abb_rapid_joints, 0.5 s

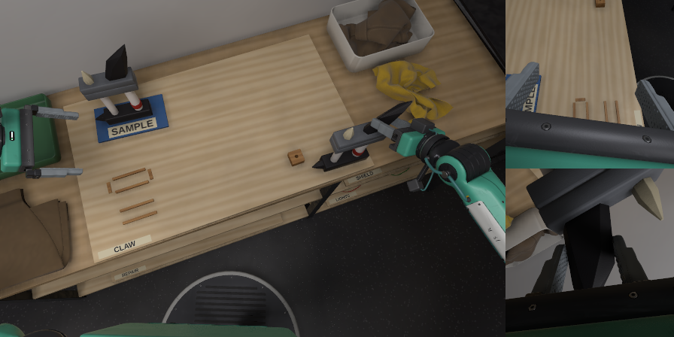R joints 84 86 -84 114 -83 33 -165, 604 -395 252, 71 46 -54, -31 88 35, 51. L joints 54 78 -31 118 124 -70 137, 487 291 347, 23 -76 -61, -97 -20 -12, 110. Torso joints 604. Base. Camera 213 -83 1002, 33 1 -94, 3 -100 0
T_ROB_R: MoveAbsJ [84.4,85.9,-84.0,114.0,-82.7,33.3,-164.7], vmax, fine, tool0;
T_ROB_R: g_MoveTo 50.9;
T_ROB_L: MoveAbsJ [54.3,77.8,-31.4,118.2,123.8,-69.9,137.2], vmax, fine, tool0;
T_ROB_L: g_MoveTo 110.0;
Set_torso [604.4];
Set_base [0.0,0.0,0.0];

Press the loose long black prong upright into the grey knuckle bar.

T_ROB_R: MoveAbsJ [84.4,85.9,-83.8,114.1,-82.9,33.4,-164.4], vmax, fine, tool0;
T_ROB_R: g_MoveTo 69.9;
Set_base [0.0,0.2,0.0];
